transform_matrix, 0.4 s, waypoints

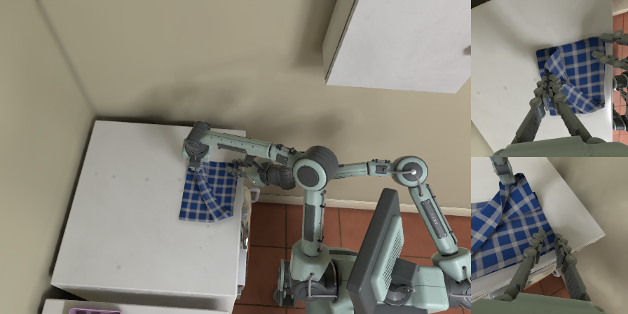R 465 431 885, 41 65 -64, 84 -54 -1, 23. L 430 560 940, 11 9 -99, -3 -100 -9, 2. Camera -124 434 2070, 47 0 -88, 6 -100 3
right matrix: 0.352 0.840 0.414 0.465 0.535 -0.543 0.647 0.431 0.768 -0.006 -0.640 0.885; gripper: 0.023
left matrix: 0.994 -0.026 0.106 0.430 -0.036 -0.995 0.091 0.560 0.103 -0.094 -0.990 0.940; gripper: 0.002

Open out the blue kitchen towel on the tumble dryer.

right matrix: 0.352 0.840 0.413 0.461 0.535 -0.543 0.647 0.433 0.768 -0.006 -0.641 0.865
left matrix: 0.994 -0.027 0.106 0.430 -0.037 -0.995 0.091 0.559 0.103 -0.094 -0.990 0.940; gripper: 0.000
